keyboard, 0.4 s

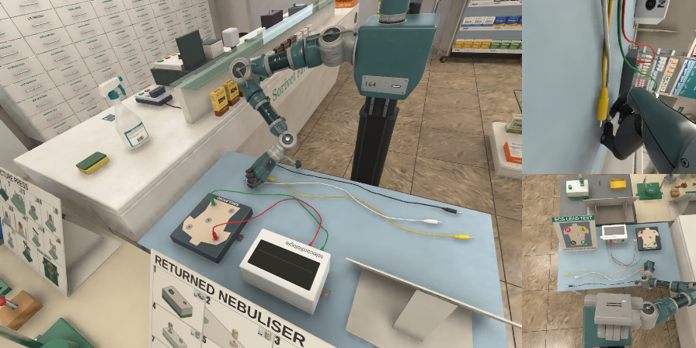R -132 666 727, -79 59 18, -23 0 -97, 1, tips 17 36 105, 18 59 107, 7 44 63, -10 42 57, -21 41 51. Base. Camera 669, -8 66 75, 99 12 0

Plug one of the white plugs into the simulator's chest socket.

> r10 w1 x1 thumb 0 3 -2 index 0 -3 -1 ring 0 1 -1 little 0 1 -1
